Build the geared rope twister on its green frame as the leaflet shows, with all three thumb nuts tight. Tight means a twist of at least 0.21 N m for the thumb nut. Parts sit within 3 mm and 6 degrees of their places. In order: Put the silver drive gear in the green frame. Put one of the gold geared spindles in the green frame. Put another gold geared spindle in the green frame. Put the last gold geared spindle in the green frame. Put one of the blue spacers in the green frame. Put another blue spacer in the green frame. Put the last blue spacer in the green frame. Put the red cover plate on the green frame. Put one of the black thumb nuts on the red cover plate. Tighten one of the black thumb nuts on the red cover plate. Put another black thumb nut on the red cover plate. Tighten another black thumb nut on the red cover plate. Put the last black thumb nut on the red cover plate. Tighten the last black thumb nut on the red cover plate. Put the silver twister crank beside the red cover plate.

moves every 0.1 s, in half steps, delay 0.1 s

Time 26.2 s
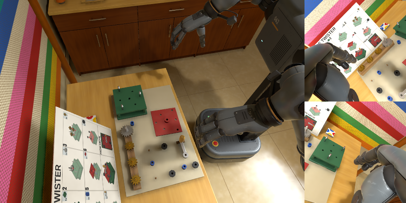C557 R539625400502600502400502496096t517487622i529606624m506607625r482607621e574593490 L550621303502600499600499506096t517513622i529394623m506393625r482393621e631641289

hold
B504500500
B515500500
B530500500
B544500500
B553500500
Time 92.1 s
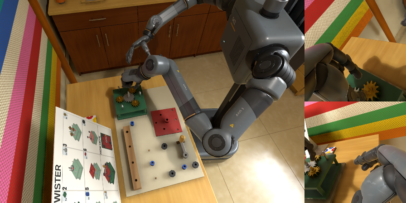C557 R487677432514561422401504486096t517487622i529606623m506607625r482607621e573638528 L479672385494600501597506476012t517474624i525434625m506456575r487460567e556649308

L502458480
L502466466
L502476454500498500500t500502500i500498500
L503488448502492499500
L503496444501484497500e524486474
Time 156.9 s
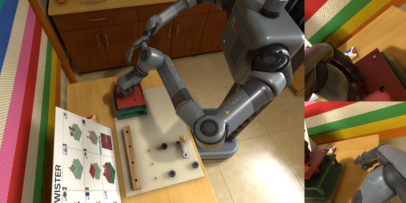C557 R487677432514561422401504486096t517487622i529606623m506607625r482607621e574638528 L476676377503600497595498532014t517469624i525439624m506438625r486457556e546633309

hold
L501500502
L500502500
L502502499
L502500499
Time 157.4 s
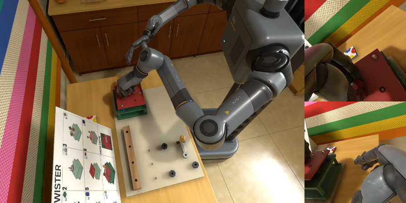C557 R487677432514561422401504486096t517487622i529606623m506607625r482607621e574638528 L476677377503600497595498532014t516469624i525439624m506438625r486457556e546633309

hold
L500498500
hold
hold
hold
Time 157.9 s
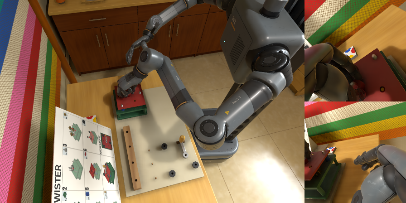C557 R487677432514561422401504486096t517487622i529606623m506607625r482607621e574638528 L476677377503600497595498532014t516469624i525439624m506438625r486457556e546633309

L500500500
L500504500
L500506500
L502506499
L502506499
L499506498
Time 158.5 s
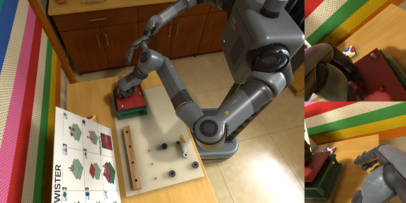C557 R487677432514561422401504486096t517487622i529606623m506607625r482607621e574638528 L476679377503600497595498532014t517469624i525439624m506438625r486457556e547634309

L499504498
hold
L500504500
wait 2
Lt501489497i500504499m500506497
L500502500t499500500i500501500m500501500
Lt500501500i500499500m500499500
Lt500501500i500498500m500499500
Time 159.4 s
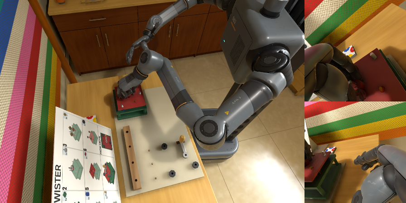C557 R487677432514561422401504486096t517487622i529606623m506607625r482607621e574638528 L476679377503600497595498532018t516471624i525438625m506437625r486457556e547634309

L502502499t500501500i500498500m500498500
Lt500502500i500497500m500497500
Lt500507500i501492500m500493500r500502504
Li501491500m500494500r500503506
Lt500507500i501492500m500497500r500502507
Lt501504499r500501506
L500498500i500497500r500500505
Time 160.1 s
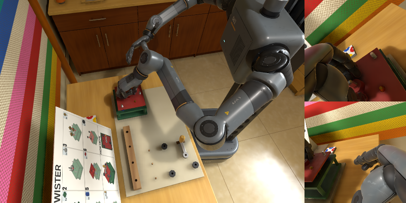C557 R487677432514561422401504486096t517487622i529606623m506607625r482607621e574638528 L476679377503600497595498532033t516478624i526428624m506430625r487460563e547634309

L500482500t501500500e494486499
L502462499t500502500i500495500m500495500
L507448493i500498500
L514444484
L523450469
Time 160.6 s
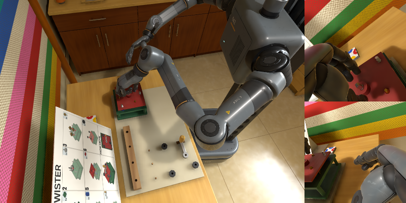C557 R487677432514561422401504486096t517487622i529606623m506607625r482607621e574638528 L477671376503600497595498532039t517481623i526424624m506426625r487460566e547630307

L532458457
L539472445499504498500
L546482441500508500500e561470443
L549492439500510500500
L546498438500512500500
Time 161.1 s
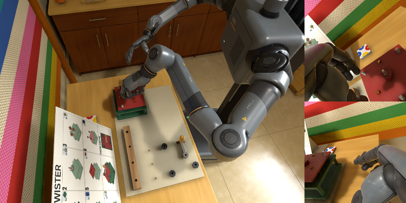C557 R487677432514561422401504486096t517487622i529606623m506607625r482607621e574638528 L487662363502600497596499528040t517481623i526424624m506425625r487460566e561623293

L545506439502514499500
L544510442502516499500
L542516443502520499500
L542520446502524499500
L535518455500522500500
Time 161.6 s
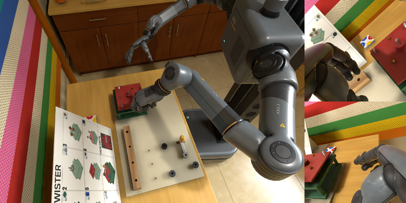C557 R487677432514561422401504486096t517487622i529606623m506607625r482607621e574638528 L499665347502600498599498513040t517481623i526424624m506425625r487460566e585609282

L527514464500516500500e561460495
L523512469502512499500e553480498
L525516464502514499500e553454505
L529522459501518502500
L535530457501520502500
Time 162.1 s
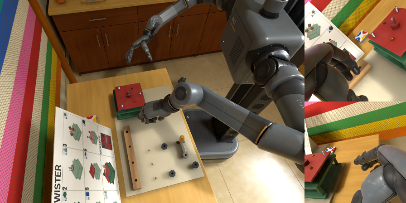C557 R487677432514561422401504486096t517487622i529606623m506607625r482607621e573638528 L506669336501600499600499496040t517481623i526424624m506425625r487460567e600592284

L538534455502518499500
L537542454502512499500
L534548456
L529552463
L521552473
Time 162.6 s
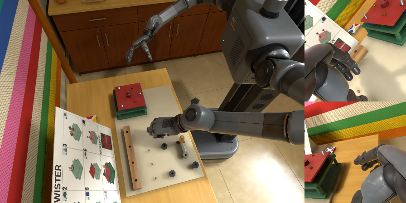C557 R487677432514561422401504486096t517487622i529606623m506607625r482607621e573638528 L515680325501600499599499485040t517481623i526424624m506425625r487460567e603580289

L512548485
L506540494
L503532498
L503518498
L502506499
